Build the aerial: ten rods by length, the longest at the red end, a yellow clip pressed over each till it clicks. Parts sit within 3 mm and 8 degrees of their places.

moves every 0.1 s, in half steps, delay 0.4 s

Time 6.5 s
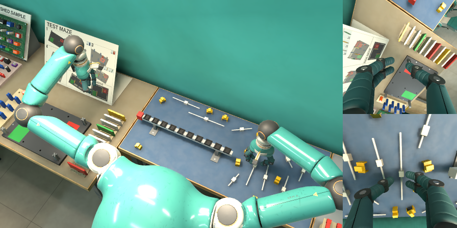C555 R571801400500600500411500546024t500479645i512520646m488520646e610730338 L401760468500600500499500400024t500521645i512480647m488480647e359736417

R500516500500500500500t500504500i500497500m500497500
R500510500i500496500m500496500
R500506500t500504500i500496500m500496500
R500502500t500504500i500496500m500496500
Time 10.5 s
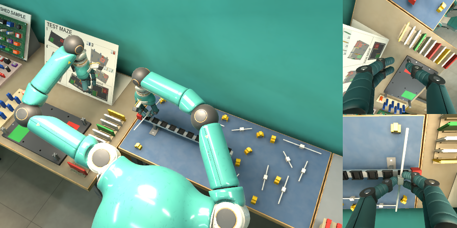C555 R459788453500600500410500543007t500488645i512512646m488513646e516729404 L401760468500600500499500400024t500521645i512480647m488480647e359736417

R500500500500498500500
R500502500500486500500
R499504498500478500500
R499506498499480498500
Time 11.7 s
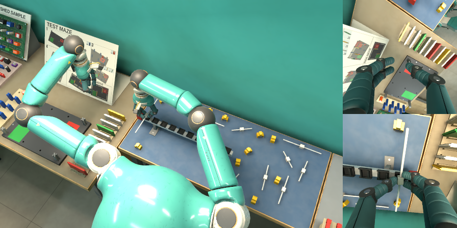C555 R458791454500600500404500530008t500487645i512512646m488513646e513732405 L401760468500600500499500400024t500521645i512480647m488480647e359736417

Rt500497500i500504500m500504500
R500502500t500496499i500505500m500505500
hold
Rt500498500i500505501
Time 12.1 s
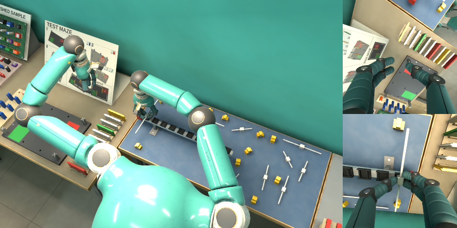C555 R458792454500600500404500530010t500486645i512513646m488513646e514733405 L401760468500600500499500400024t500521645i512480647m488480647e359736417

hold
hold
R500482500i500504501
R503464501t500496500i500508501m500505500e499478492
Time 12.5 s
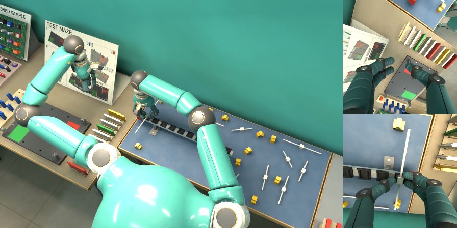C555 R458792454500600500404500530018t500482645i512516646m488518646e514733405 L401760468500600500499500400024t500521645i512480647m488480647e359736417

R514462502t500487500i500514500m500513500e509472491
R529474502500498500500t500479500i500520500m500521500
R553490505500488500500t500474500i500524500m500526500
R571498507500478500500t500477500i500522500m500523500
R580508508500464500500
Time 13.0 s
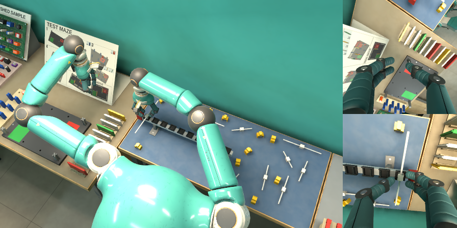C555 R459788454500600500404500529024t500479645i512522647m488520646e513731404 L401760468500600500499500400024t500521645i512480647m488480647e359735417

R582514507500452500500
R579518506500442500500t500497500e575506501
R579518506500438500500e570508499
R579520504500438500500e570510495
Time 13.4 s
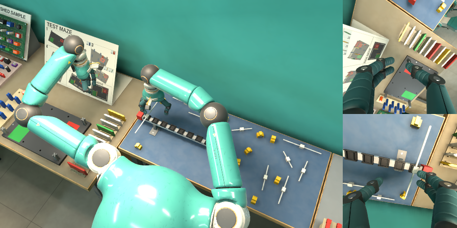C555 R471786455500600500402500518078t500452645i512547647m488547647e524727405 L401760468500600500499500400024t500521645i512480647m488480647e359736417

R580522503500438500500
R579522500500438500500
R578522498500438500500
R578524493500438500500
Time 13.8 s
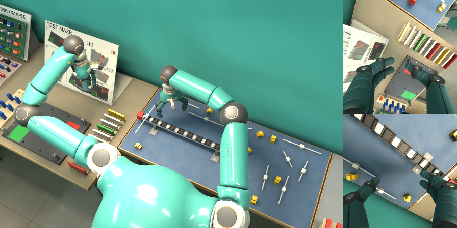C555 R488790456500600500403500475087t500447645i512552647m488552646e540728406 L401760468500600500499500400024t500521645i512480647m488480647e359736417

R576524490502440499500e563512480
R564522486502448499500
R550518484499458498500
R533516485499472498500
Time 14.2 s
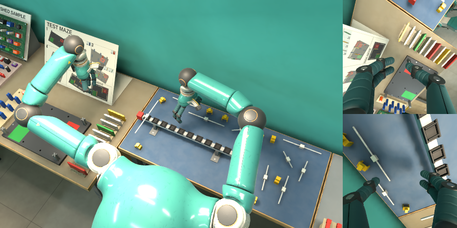C555 R505794456499600500424500435087t500447645i512552647m488552646e556732404 L401760468500600500499500400024t500521645i512480647m488480647e359736417

R518514487500486500500
R507508492
hold
hold
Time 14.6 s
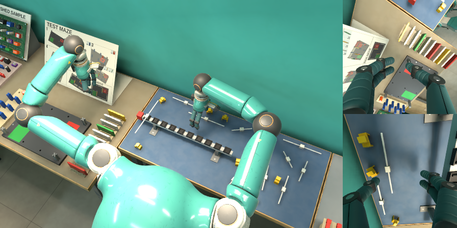C555 R518799453500600500452500412087t500447645i512552647m488552646e568735400 L401760468500600500499500400024t500521645i512480647m488480647e359736417

hold
R501516502
R501530502
R501534502499502498500
R498528501
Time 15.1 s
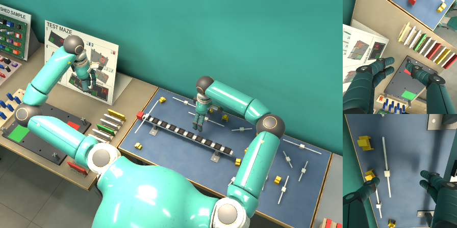C555 R520801452500600500455500410087t500447645i512552647m488552646e571736399 L401760468500600500499500400024t500521645i512480647m488480647e359736417

R498522501500500500500
R500514500t500506500i500496500m500495500
R502508499t500507500i500495500
R500504500m500495500
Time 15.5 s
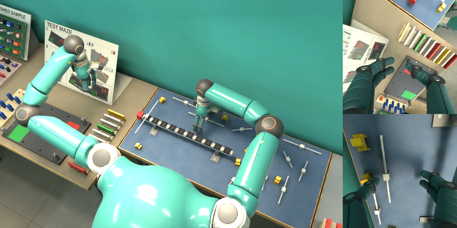C555 R520806452501600500455500411087t500447645i512552647m488552646e571739399 L401760468500600500499500400024t500521645i512480647m488480647e359736417

Rt500502500i500495500m500495500e498494501
Ri500495500m500495500
Rt500501500i500495500m500495500
Rt500502500i500495500m500495500
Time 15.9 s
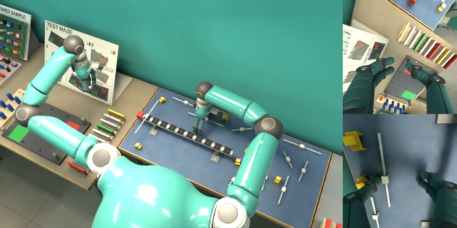C555 R520809452500600500455500411078t500452645i512548647m488548646e571741400 L401760468500600500499500400024t500521645i512480647m488480647e359736417

Rt500503500i500495500m500495500
Rt500504500i500495500m500495500
Rt500505500i500495500m500495500
Rt500505500i500495500m500495500
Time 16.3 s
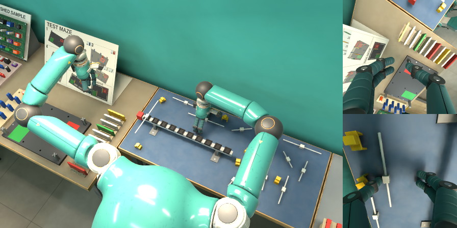C555 R520809452500600500455500411072t500453645i512543647m488543646e570740400 L401760468500600500499500400024t500521645i512480647m488480647e359736417

Rt500505500i500495500m500495500
Rt500505500i500495500m500495500
Rt500505500i500495500m500495500
Rt500505500i500495500m500495500
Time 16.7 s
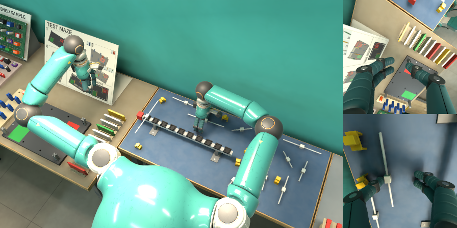C555 R520809452500600500455500411062t500458645i512538647m488537646e570741400 L401760468500600500499500400024t500521645i512480647m488480647e359736417

Rt500505500i500495500m500495500
Rt500505500i500495500m500495500
Rt500505500i500495500m500495500
Rt500505500i500495500m500495500
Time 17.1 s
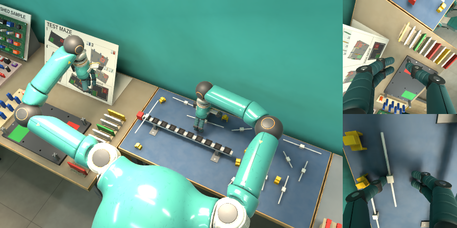C555 R520809452500600500455500411051t500464645i512532647m488531646e570740400 L401760468500600500499500400024t500521645i512480647m488480647e359736417

Rt500505500i500495500m500495500
Rt500505500i500495500m500495500
R500502500t500505500i500495500m500495500
R500504500t500505500i500495500m500495500
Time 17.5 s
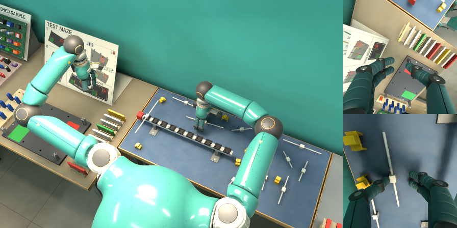C555 R520809452500600500455500411039t500469646i512526647m488526646e570740400 L401760468500600500499500400024t500521645i512480647m488480647e359736417

R500504500t500505500i500495500m500495500
Rt500505500i500495500m500495500
Rt500505500i500495500m500495500
Rt500505500i500495500m500495500
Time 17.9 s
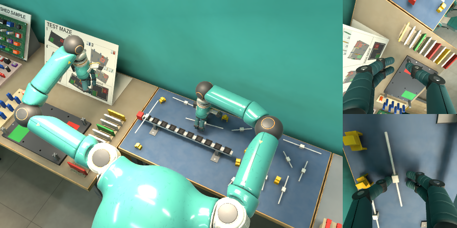C555 R520809452500600500455500411028t500475646i512521647m488520646e570741400 L401760468500600500499500400024t500521645i512480647m488480647e359736417

Rt500505500i500495500m500495500
Rt500505500i500495500m500495500
Rt500505500i500494500m500495500
Rt500500499i500499500m500498500
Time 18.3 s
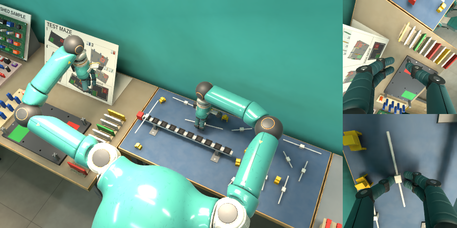C555 R520810452500600500455500411016t500481646i512515647m488514647e570741400 L401760468500600500499500400024t500521645i512480647m488480647e359736417

Rt500504498i500497498m500498498
R500492500t500507497i500495497m500496498
R498482501500502500500t500510496i500493496m500494497
R494466501500508500500i500493497
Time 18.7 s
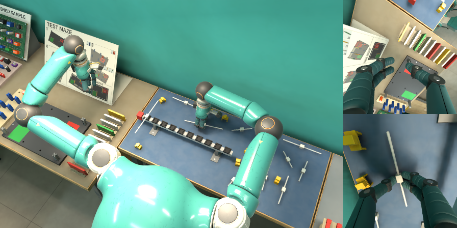C555 R520810452500600500455500411009t500485646i512511648m488510647e570741400 L401760468500600500499500400024t500521645i512480647m488480647e359736417

R487456501500514500500t500508497
R475450503500526500500
R462452504500538500500e467468509
R452458506500550500500e458466510
